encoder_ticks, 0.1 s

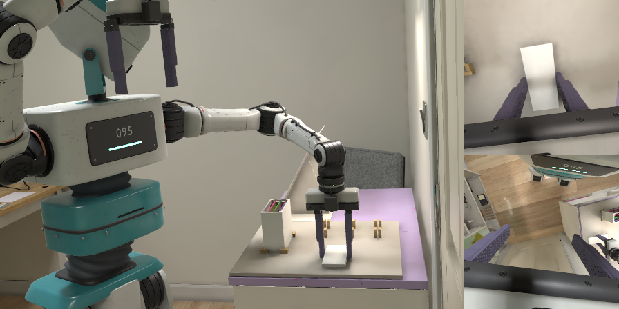R joints 141 17 -82 80 -41 116 -101, 300 -55 1348, 0 0 -100, 0 100 0, 128. L joints 79 64 -93 94 84 -77 -36, 463 378 869, 0 0 -100, 92 39 0, 57. Torso joints 401. Base. Camera 1144 -856 1396, -62 77 -18, 79 61 -9
3658,2238,1112,2958,1586,3363,897,128,2949,2775,987,3117,3007,1167,1634,57,401,0,0,2048

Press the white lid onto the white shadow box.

3658,2238,1112,2958,1586,3363,897,128,2952,2776,989,3118,3008,1163,1633,47,401,0,0,2048
